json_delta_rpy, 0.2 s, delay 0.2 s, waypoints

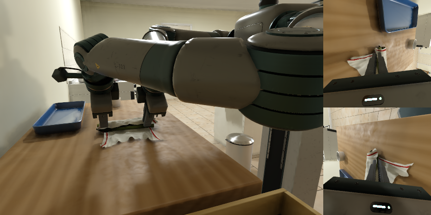R 526 126 35, 13 -63 -76, -15 75 -65, 9. L 662 155 49, 12 -63 -77, 15 -75 64, 9. Base. Camera 539 742 235, -10 -96 -24, -99 11 -2

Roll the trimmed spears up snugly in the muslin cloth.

{"right": {"position": {"x": 0.2, "y": 5.4, "z": 4.9}, "rotation": {"roll": 7.3, "pitch": 1.2, "yaw": 0.1}, "grip": 0.11}, "left": {"position": {"x": 0.6, "y": 9.9, "z": 4.8}, "rotation": {"roll": 5.0, "pitch": 1.1, "yaw": 0.0}, "grip": 0.11}}
